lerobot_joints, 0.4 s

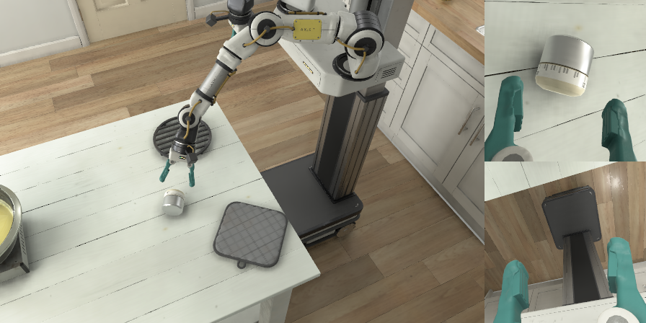R joints -24 3 5 124 0 53 30, 340 -22 318, 0 0 -100, 0 -100 0, 72. L joints -27 78 -33 66 -5 22 97, 644 202 85, 43 43 -79, 87 -41 26, 72. Torso joints 813. Camera 785 959 1092, -27 -57 -78, -91 42 0
{"right_j1.pos": -24.4, "right_j2.pos": 2.5, "right_j3.pos": 5.1, "right_j4.pos": 124.1, "right_j5.pos": -0.4, "right_j6.pos": 53.4, "right_j7.pos": 29.7, "right_grip.pos": 100, "left_j1.pos": -26.5, "left_j2.pos": 78.3, "left_j3.pos": -33.5, "left_j4.pos": 65.9, "left_j5.pos": -4.8, "left_j6.pos": 22.2, "left_j7.pos": 97.4, "left_grip.pos": 100, "t1.pos": 813.1}

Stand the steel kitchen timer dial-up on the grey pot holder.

{"right_j1.pos": -24.4, "right_j2.pos": 2.6, "right_j3.pos": 5.1, "right_j4.pos": 124.0, "right_j5.pos": -0.4, "right_j6.pos": 53.4, "right_j7.pos": 29.7, "right_grip.pos": 100, "left_j1.pos": -23.5, "left_j2.pos": 81.2, "left_j3.pos": -32.5, "left_j4.pos": 61.8, "left_j5.pos": -5.1, "left_j6.pos": 21.7, "left_j7.pos": 95.9, "left_grip.pos": 100, "t1.pos": 813.0}
